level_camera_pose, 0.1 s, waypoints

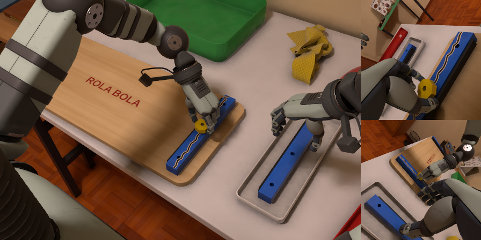R 165 563 440, 0 100 0, -80 0 60, 58, tips 13 4 105, 18 75 105, 3 75 105, -10 75 102. L -7 666 573, 0 100 0, -64 -1 77, 24, tips 12 -15 105, 13 -65 105, 6 -37 62, -8 -34 55. Base. Camera 1485, -6 75 66, 100 8 0
R541641360500600500420500560058t500500500i500500500m500500500r500500500 L498667393500600500436499577024t500500500i500500500m500500500r500500500 B500500500

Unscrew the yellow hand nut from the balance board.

R541641360500600500421500561058t500499500i500499500m500499500r500499500 L498666393500600500438500579023r500500499
